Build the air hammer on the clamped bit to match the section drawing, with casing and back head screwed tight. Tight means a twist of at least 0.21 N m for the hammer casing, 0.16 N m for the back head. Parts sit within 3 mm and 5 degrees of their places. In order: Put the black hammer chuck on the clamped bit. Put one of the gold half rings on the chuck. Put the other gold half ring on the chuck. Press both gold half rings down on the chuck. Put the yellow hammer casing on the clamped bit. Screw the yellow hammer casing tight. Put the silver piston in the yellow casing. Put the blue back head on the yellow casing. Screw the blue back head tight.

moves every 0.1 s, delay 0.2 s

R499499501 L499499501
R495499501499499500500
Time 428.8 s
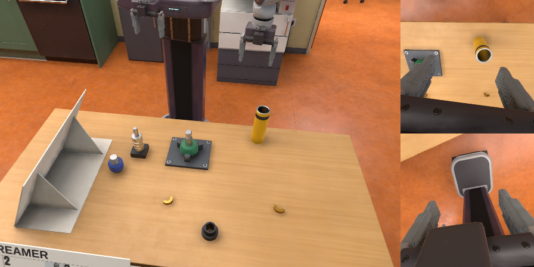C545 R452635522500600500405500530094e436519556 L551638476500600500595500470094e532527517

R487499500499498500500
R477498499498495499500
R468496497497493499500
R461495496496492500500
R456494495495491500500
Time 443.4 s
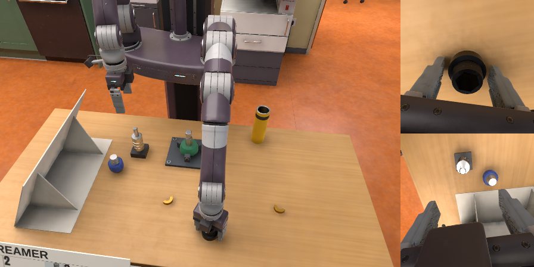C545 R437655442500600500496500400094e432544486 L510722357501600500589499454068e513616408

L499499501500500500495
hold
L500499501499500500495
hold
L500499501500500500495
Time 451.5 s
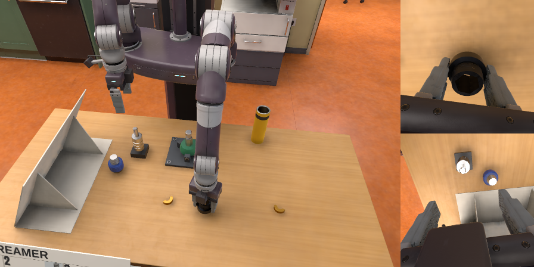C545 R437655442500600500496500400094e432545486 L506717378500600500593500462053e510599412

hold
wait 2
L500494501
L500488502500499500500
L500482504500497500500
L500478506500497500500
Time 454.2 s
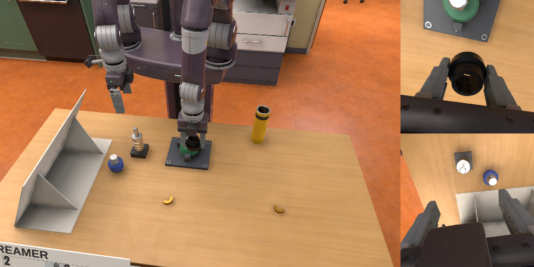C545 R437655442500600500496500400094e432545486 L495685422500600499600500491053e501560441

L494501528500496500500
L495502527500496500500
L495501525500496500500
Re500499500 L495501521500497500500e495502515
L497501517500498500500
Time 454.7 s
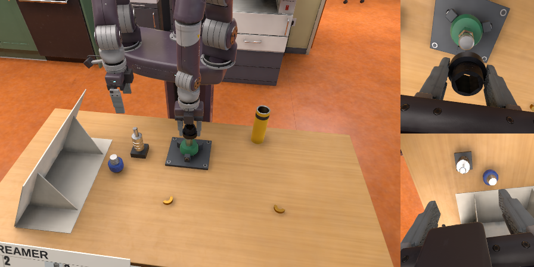C545 R437655442500600500496500400094e432545486 L492686436500600500600500499053e497560448

L498501512
L499500507
hold
hold
hold
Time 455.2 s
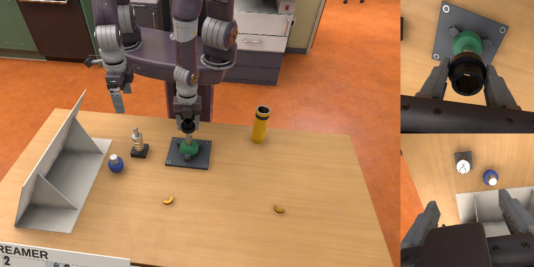C545 R437655442500600500496500400094e432544486 L491687442500600500600500501053e496560452

hold
L500499500
L500500500
L500502500500499500500
L501503500
L501504500
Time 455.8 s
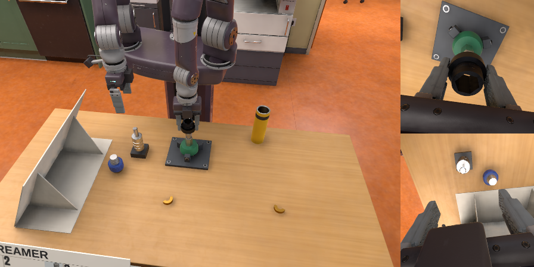C545 R437655442500600500496500400094e432544486 L491688442500600500600500501053e496561451

L500504500
L500504501
L500504501
L500504501
L500504501
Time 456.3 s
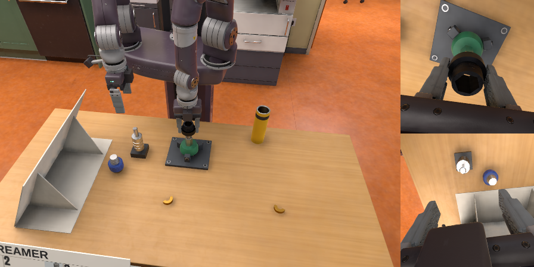C545 R437655442500600500496500400094e432544486 L491690442500600500600500502053e496564450

L501504501
L501504501
L500504501
L500504501
L500504501
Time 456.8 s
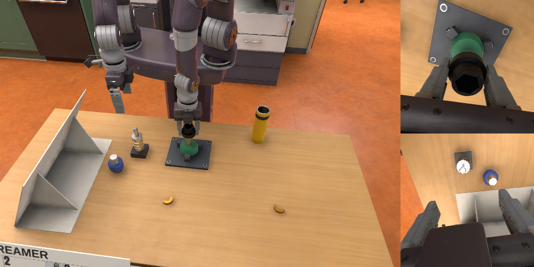C545 R437655442500600500496500400094e432544486 L491694442500600500600500502053e496567450

L500504501
L501503501
L500503501
L501504501
L500504500
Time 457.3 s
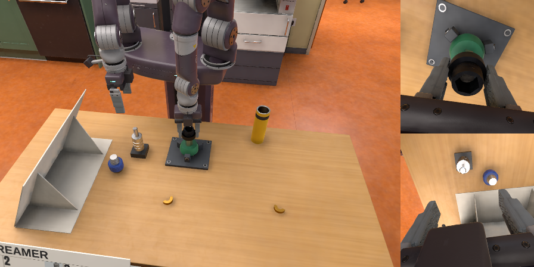C545 R437655442500600500496500400094e432544486 L491697442500600500600500502053e496570450

L500504501
L500504500
L501505501
L500498501
hold
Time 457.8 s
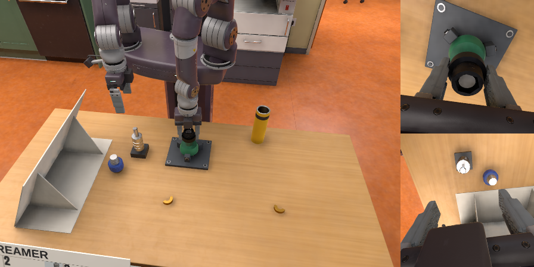C545 R437655442500600500496500400094e432544486 L491700442500600500600500502053e496574450

L501496501
hold
hold
hold
hold
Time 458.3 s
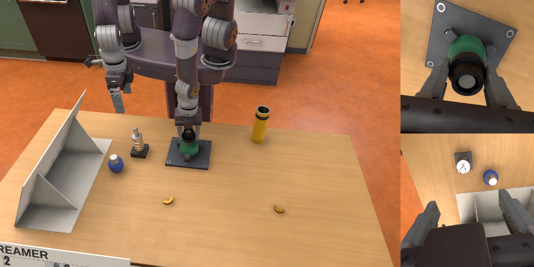C545 R437655442500600500496500400094e432544486 L491699442500600500600500502053e496573450

L501499500
L501500500
L501501500
L501502500
L501503500
L501503500
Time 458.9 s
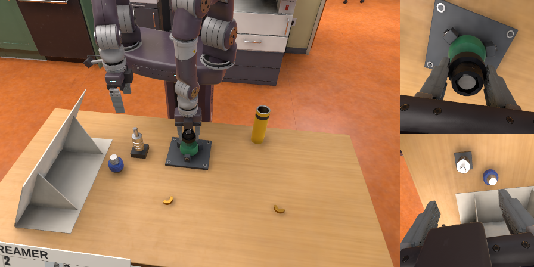C545 R437655442500600500496500400094e432544486 L491700442500600500600500502053e496574449

L501503500
L501504500
L501504500
L501504500
L501504500
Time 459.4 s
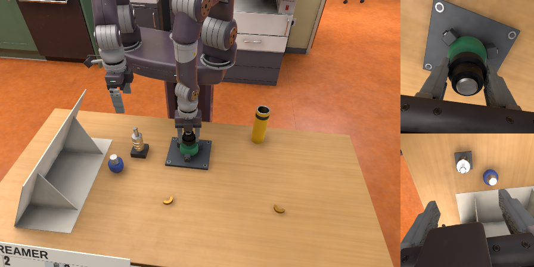C545 R437655442500600500496500400094e432544486 L491703442500600500600500502053e496577450

L501504500
L501503500
L501503500
L501503500
L501504500
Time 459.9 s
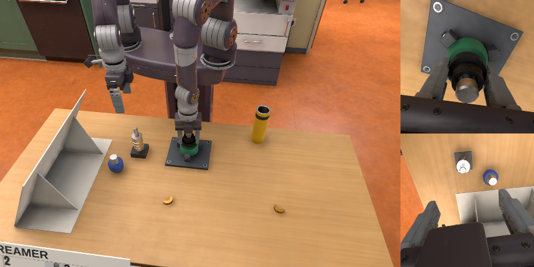C545 R437655442500600500496500400094e432544486 L491705442500600500600500502053e496579450

L501503500
L501502500
L501501500
hold
L501502500
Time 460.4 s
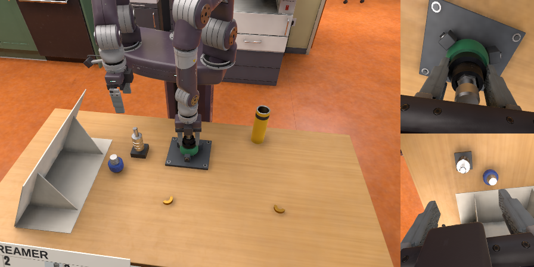C545 R437655442500600500496500400094e432544486 L491707442500600500600500502053e496581450

L501499500
hold
hold
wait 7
L501499500500500500515
hold
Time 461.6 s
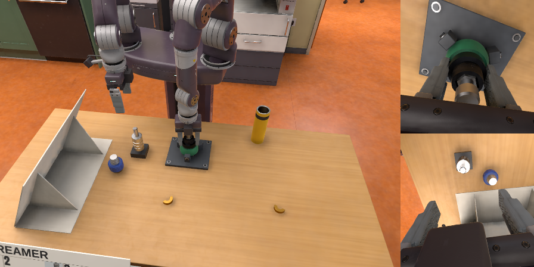C545 R437655442500600500496500400094e432544486 L491707442500600500600500502053e496581450

hold
hold
L499500501
hold
hold
hold
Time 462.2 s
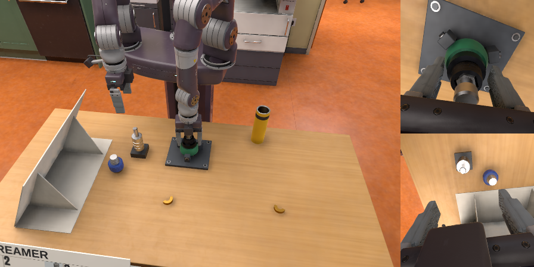C545 R437655442500600500496500400094e432544486 L491708442500600500600500502068e496581450

L500492500
L500483500
L500473500499500500500
L500466500
Re500501500 L502460499e505462505
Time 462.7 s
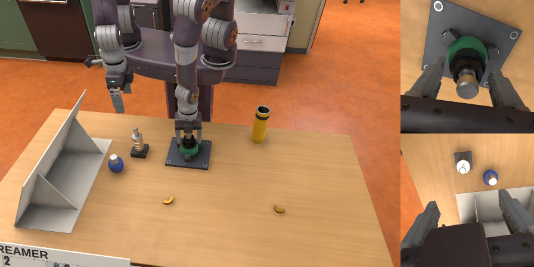C545 R437656442500600500496500400094e432544486 L491701442500600499600500502068e497575451

Re500501501 L505459496e510462505
L515469486501501500500
L525484476501503500500
L531496471501505499500
L533503469500507499497
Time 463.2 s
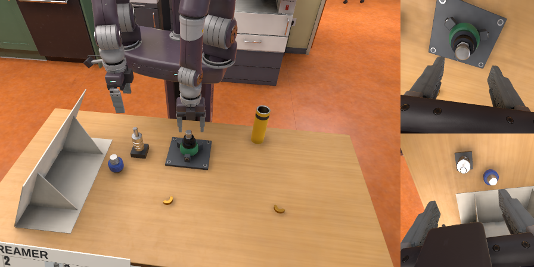C545 R437656442500600500496500400094e432545486 L497684436499600499600501500068e504560453

L532504468500508499500
L532504468499508499500
L533505469499509499500
L535507470499509499497
L536510473499509499500
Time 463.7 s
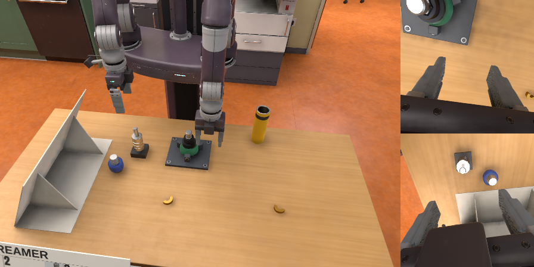C545 R437655442500600500496500400094e432545486 L515687417499600500599501484062e515564442

L536513475499508499500
L536515477499508499500
L537515477499509499496
L537514477500509499500
L538513478500509499500
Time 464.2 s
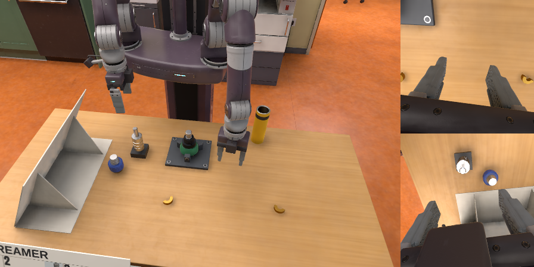C545 R437655442500600500496500400094e432545486 L532694405499600500595501470058e527572433

L537513478499508499500
L537514478499508499496
L537514478499509499500
L537513478499509499500
L537513478499508499500
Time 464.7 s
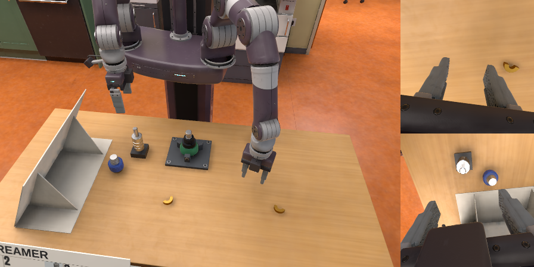C545 R437655442500600500496500400094e432545486 L551701393499600500589501455054e540584426

L537514478499507499500
L534518479
L530523482499502499500
L519528489
L509529495
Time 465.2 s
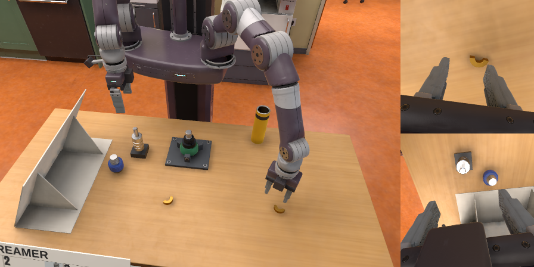C545 R437655442500600500496500400094e432545486 L570712380499600500585501447054e550600422

L502524499
L500517500
L499509501
hold
hold
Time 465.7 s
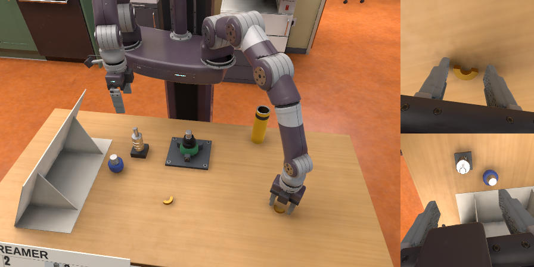C545 R437655442500600500496500400094e432545486 L571722379499600500584500447054e551611420

hold
L498500501
L497501500
L497502500500500499500
L497502501
hold
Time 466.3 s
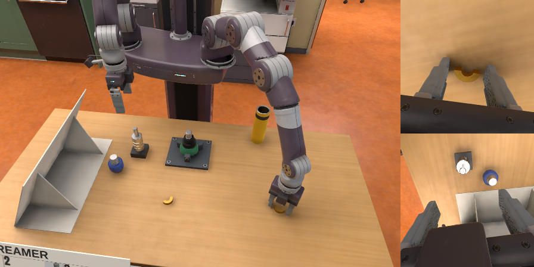C545 R437655442500600500496500400094e432545486 L570723379500600499584500446054e551612420

L499499501
L500498501500501500500
L499499501500501500460
L499499501500500500460
L499499501500500500460
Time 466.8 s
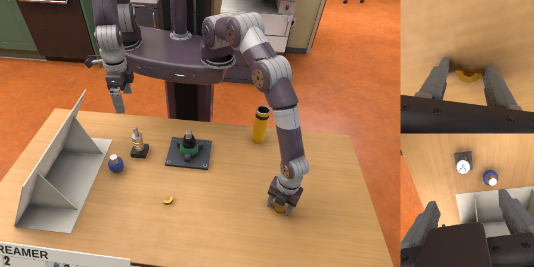C545 R437655442500600500496500400094e432545486 L570723379500600499584499446046e550612420

L500499501500500500490
L500499501500500500490
L500499501500500500490
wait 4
L498493501
L497485502
L495477502500502500500
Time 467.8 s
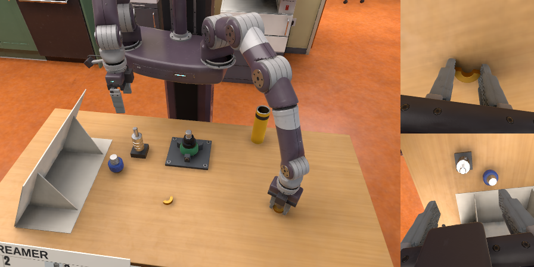C545 R437655442500600500496500400094e432545486 L570722379500600500584500446038e550611420

L492472504500505500500
L484471509500509500500
L475475514501512500500
L469479517501514500500
L467482519501514501500
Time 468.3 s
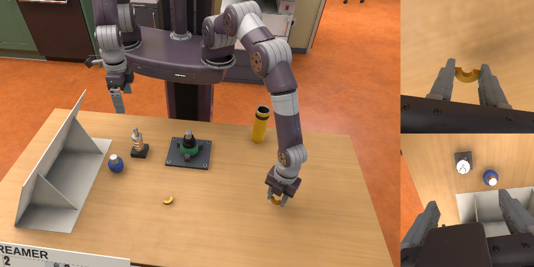C545 R437655442500600500496500400094e432545486 L563710382501600499577499436038e546597422

L466484521501514501500
L465485521501514501500
L466486520500514500500
L467486519500514500500
L466486519501514501500
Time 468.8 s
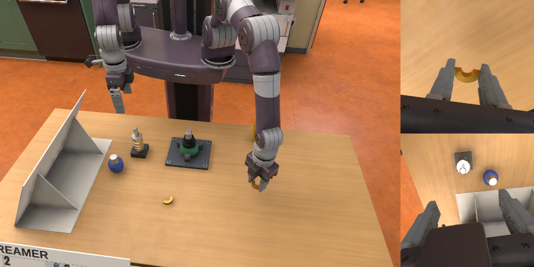C545 R437655442500600500496500400094e432545486 L546702392501600499559499419038e536584426

L465486520501514501500
L465486520500514501500
L465485519500513501500
L464485520501513500500
L464485520501514500500
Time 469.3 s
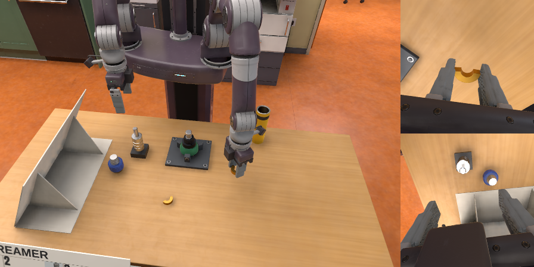C545 R437655442500600500496500400094e432545486 L529695402500600499537499407038e525574431

L465485520501514501500e478486517
L466486519501514501500
L467488521500514501500
L467489522500514501500
L467492525501511501500
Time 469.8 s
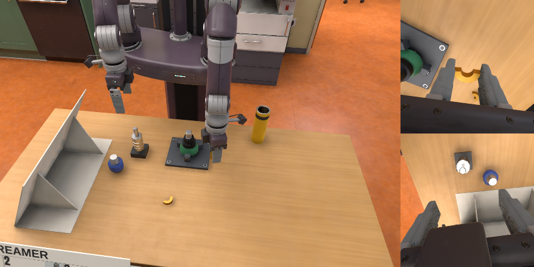C545 R437655442500600500496500400094e432545487 L511688412501600499513499401038e513566440

L467494526501507501500
L468496527500504501500
L468497528
L469498529
L472500530
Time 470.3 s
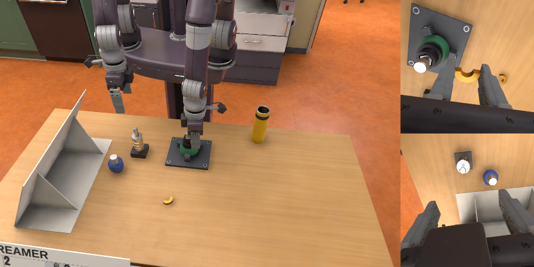C545 R437655442500600500496500400094e432545486 L494685425500600499501499400038e503562448

Re500497497 L480507531e490499509
L489515531e486510507
L496520524
L501522516501500500500
Re500499500 L502519508e496517496
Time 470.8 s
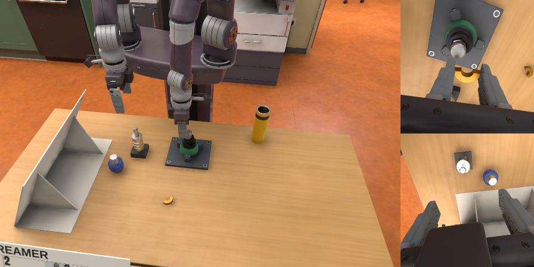C545 R437655442500600500496500400094e432545486 L486692440500600500501500400038e495565453

L502514503e498514497
L501507501e499507499
Le500502499
hold
hold
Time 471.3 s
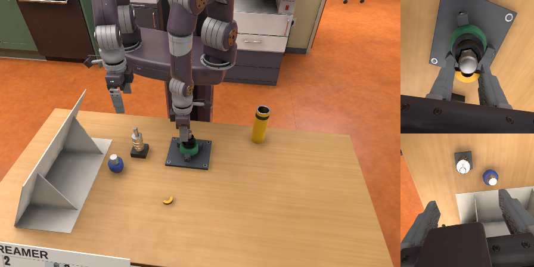C545 R437655442500600500496500400094e432545486 L487697441500600500501500400038e493571451

hold
L501500501
Re500499500 L502500502e504501505
L503500502e505502505
Re500499500 L502500502e505501505
hold
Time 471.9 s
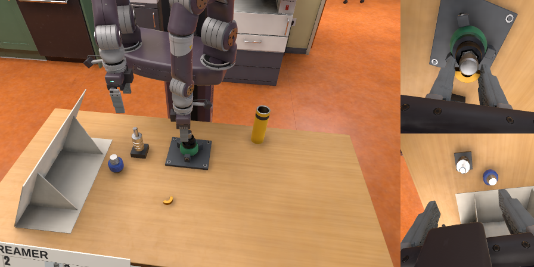C545 R437655442500600500496500400094e432545486 L487697442500600500501500400038e494571452

hold
L500500500
hold
L500501501
Re500499500 Le502502504
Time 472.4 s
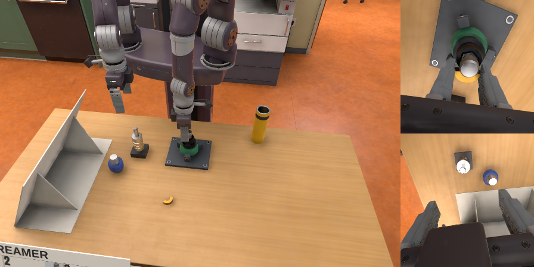C545 R437655442500600500496500400094e432545486 L488698442500600500501500400038e495572453

hold
L500500501
hold
hold
hold
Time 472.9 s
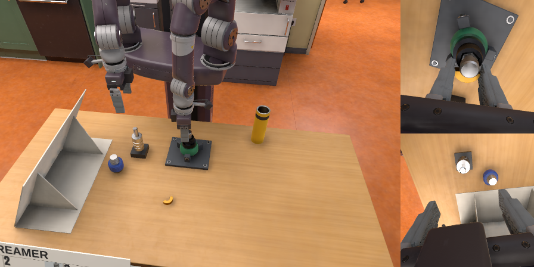C545 R437655442500600500496500400094e432545486 L488698442500600500501500400038e495572454

L501500500
hold
L502500500
hold
L503500501
hold
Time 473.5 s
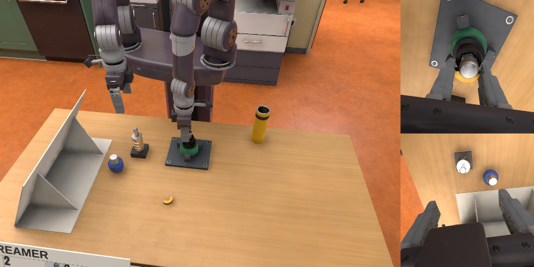C545 R437655442500600500496500400094e432545486 L488698442500600500501500400038e496572453

L503500501
hold
L502500501
L502500502
L503500502
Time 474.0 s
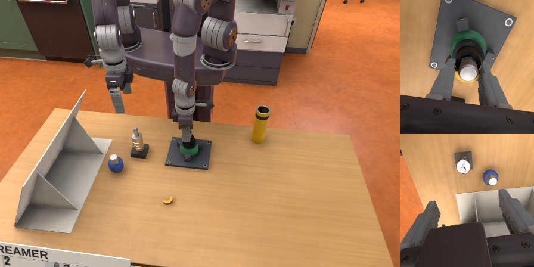C545 R437655442500600500496500400094e432545486 L489698442500600500501500400038e496572453

L503500501
L502500501
L502500501500500500500
L502500501
L502500501
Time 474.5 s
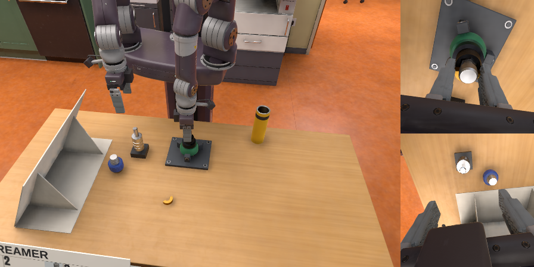C545 R437655442500600500496500400094e432545486 L490698442500600500501500400038e497572453

hold
hold
L501500501
Re500499500 Le502501503
hold
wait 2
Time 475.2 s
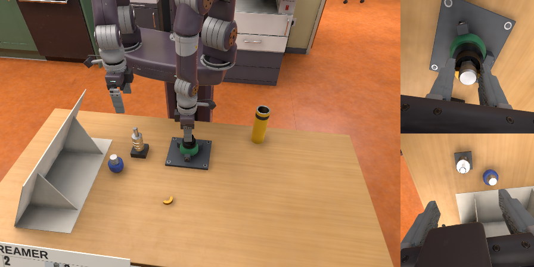C545 R437655442500600500496500400094e432545486 L491698442500600500501500400038e498572454

L501500501500500500516
hold
hold
hold
hold
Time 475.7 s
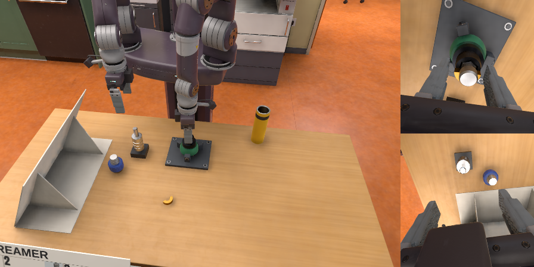C545 R437655442500600500496500400094e432545486 L491698442500600500501500400054e498572454

hold
L500496500
L500492500
L500487500
L499484500
L500481500500498500500e505484508
Re500497498 L500480500500495500500e503482503
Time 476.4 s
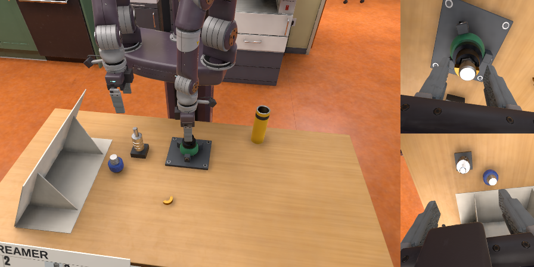C545 R437655442500600500496500400094e432545486 L491693442500600500501500400054e500568456

Re500499500 L499481495500489500500e500483497
Re500501502 L497485489500484500500e499488495
L495491483500481500500
L494498481500481500500
L495502480500481500500
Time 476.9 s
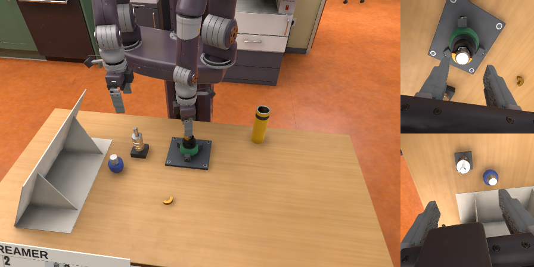C545 R437655442500600500496500400094e432544485 L489685436499600499526499404054e500561456

L495502480500481500500
L494502480500481500500
L494502480500481500500
L494502480500481500500
L494503481499481500500
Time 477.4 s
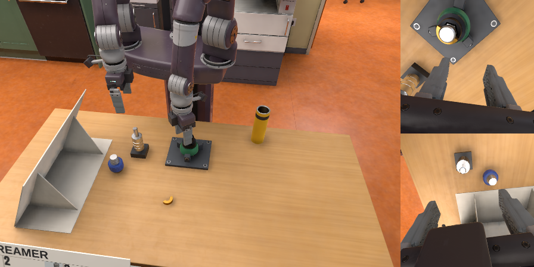C545 R437655442500600500496500400094e432544485 L486687427500600500555500416054e499564450

L494505482499481500500
L494506482499481500500
L495508482500481500500
L495510483500481500500
L495510484499481500500
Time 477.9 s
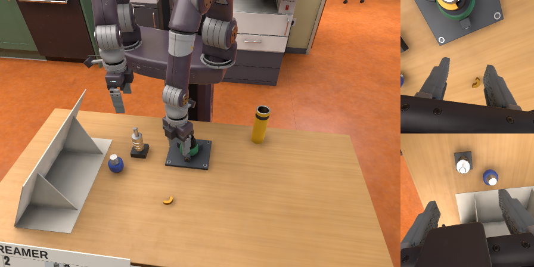C545 R437655442500600500496500400094e432544485 L483690416500600500581500441054e496569443

L495509483499481500500
L496509483499481501500
L496510483499482501500
L495510482499482500500
L495510482500481500500
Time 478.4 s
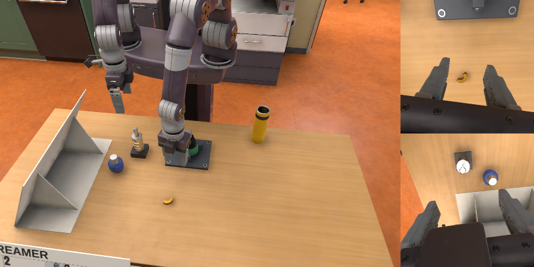C545 R437655442500600500496500400094e432544485 L481696407500600500596500472054e494576436

L495511483500481500500
L495511483499481500500
L496510484499481500500
L495510483499481501500
L495511483499481501500
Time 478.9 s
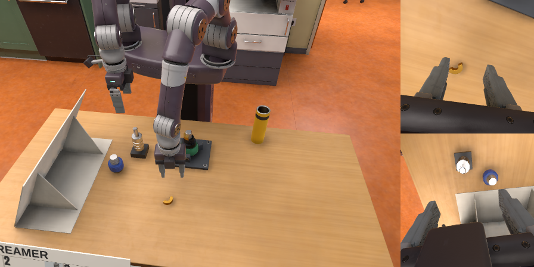C545 R437655442500600500496500400094e432544486 L478702397501600500600499507054e492585430

L495511484499481500500
L495511484499481500500
L495511485500482500500
L497514488500482500500
L497517491499482500500
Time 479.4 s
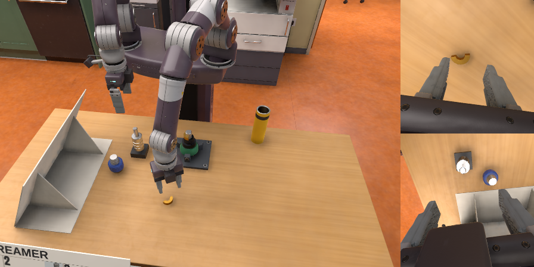C545 R437655442500600500496500400094e432544486 L475708388501600500591499541054e491594425

L498520495499485501500
L499520498499490501500
L500518501499495500500
L500515502
L500511501
